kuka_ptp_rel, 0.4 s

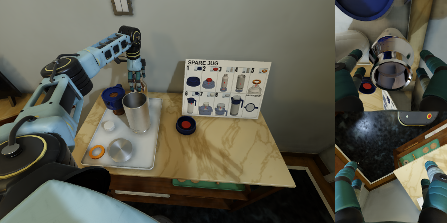R joints -8 115 21 124 118 -86 -50, 365 -302 319, 0 0 -100, 0 100 0, 112, tips 19 -66 131, 19 66 131, -19 66 131, -19 -66 131. L joints 79 57 -74 52 -99 92 23, 541 512 185, 0 0 -100, 87 49 0, 98, tips 19 57 131, 19 -57 131, -19 -57 131, -19 57 131. Torso joints 697. Base. Head 34 48. Camera 119 45 636, 55 37 -74, 56 -83 0

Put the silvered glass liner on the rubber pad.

L: PTP_REL {A1 -2.05, A2 -0.30, A3 -0.19, A4 -0.33, A5 0.28, A6 -2.25, A7 -0.01}
L: GRIP(97.3)
